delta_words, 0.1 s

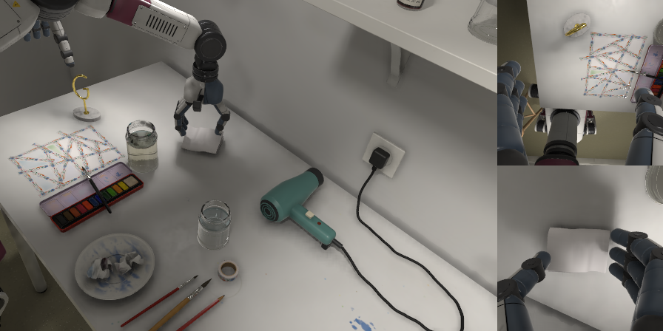R -38 666 834, -1 100 -5, -100 -1 4, 69, tips 0 -44 145, 23 42 146, 0 42 147, -23 43 146. L -389 505 875, 0 100 0, 72 0 -70, 126, tips 0 76 145, 23 -74 147, 0 -74 147, -23 -74 147. Camera 1481, 9 68 73, 99 -13 0

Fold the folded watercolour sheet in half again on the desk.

R right 1 down 22 away 5 tipaway 2 cw 10 tipleft 2 close 2t500501500i500499500m500499500r500499500 L down 1 tipaway 0
